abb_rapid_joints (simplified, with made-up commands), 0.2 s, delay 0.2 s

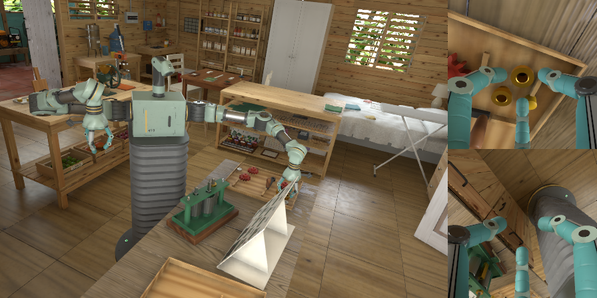R joints 115 54 -83 110 -121 142 22, 409 -282 329, 0 0 -100, -96 29 0, 46, tips 0 -31 147, 27 16 147, -27 15 146. L joints 94 70 -112 59 -105 89 -30, 453 638 49, -1 0 -100, 99 16 -1, 46, tips 0 31 147, 27 -15 147, -27 -15 146. Torso joints 425. Base. Camera 1612 -158 910, -85 30 -43, 28 95 10
T_ROB_R: MoveAbsJ [115.4,54.0,-83.3,109.7,-121.2,141.6,22.3], v10, fine, tool0;
T_ROB_R: g_MoveTo 45.7;
T_ROB_R: Set_thumb [0.0,-31.0,146.6];
T_ROB_R: Set_index [26.5,15.7,146.8];
T_ROB_R: Set_middle [-26.8,15.3,146.5];
T_ROB_L: MoveAbsJ [94.1,69.8,-112.5,58.9,-105.2,89.4,-29.6], v10, fine, tool0;
T_ROB_L: g_MoveTo 45.9;
T_ROB_L: Set_thumb [0.0,31.0,146.6];
T_ROB_L: Set_index [26.6,-15.4,147.0];
T_ROB_L: Set_middle [-27.0,-15.4,146.4];
Set_torso [425.4];
Set_base [0.0,0.0,0.0];

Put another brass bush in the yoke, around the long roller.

T_ROB_R: g_MoveTo 45.8;
T_ROB_R: Set_thumb [0.0,-30.6,146.5];
T_ROB_R: Set_index [26.7,15.6,146.7];
T_ROB_R: Set_middle [-26.6,15.9,146.4];
T_ROB_L: MoveAbsJ [90.6,69.4,-111.6,58.2,-103.3,85.9,-28.6], v80, fine, tool0;
T_ROB_L: Set_thumb [0.0,31.1,146.6];
T_ROB_L: Set_index [26.9,-15.4,147.1];
T_ROB_L: Set_middle [-26.8,-15.2,147.1];
Set_base [0.1,0.0,0.0];
